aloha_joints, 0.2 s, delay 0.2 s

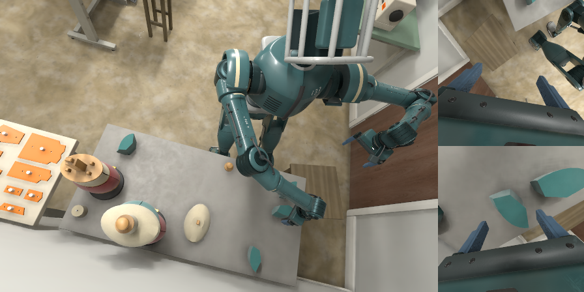R joints 87 -10 -111 56 -81 71 12, 490 90 845, -1 0 -100, -79 61 0, 93. L joints 67 84 -46 138 104 -105 2, 280 310 1043, 0 0 -100, -80 -59 0, 106. Torso joints 398. Base. Camera 552 -374 1835, -34 15 -93, 3 99 15
[1.165, 1.459, -0.808, 2.408, 1.812, -1.841, 0.030, 0.96, 1.511, -0.170, -1.945, 0.974, -1.407, 1.243, 0.214, 0.85, 0.398, 0.000, 0.000, 0.000]

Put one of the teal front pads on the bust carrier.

[1.164, 1.459, -0.808, 2.408, 1.812, -1.841, 0.030, 0.96, 1.492, -0.173, -1.954, 0.965, -1.417, 1.227, 0.212, 0.85, 0.398, 0.000, 0.000, 0.000]
